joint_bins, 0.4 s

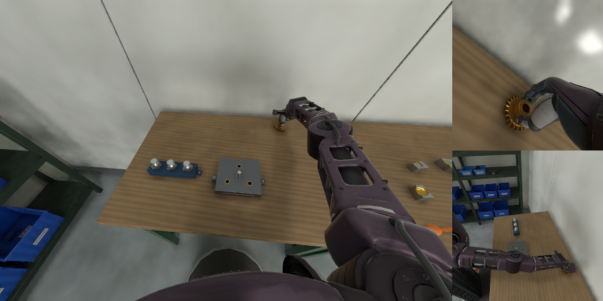R joints 78 30 -105 23 94 -36 19, 682 -379 27, -1 0 -100, 94 -34 -1, 25, tips 13 21 104, 20 58 105, 6 58 105, -8 35 48, -18 35 43. Torso joints 688. Base. Head -8 51. Camera 128 -13 553, 62 -8 -78, -14 -99 0

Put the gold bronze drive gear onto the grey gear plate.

130 129 128 130 127 127 130 31 128 127 129 129 128 129 128 128 128 127 129 127 128 128 128 128 128 128 128 128 128
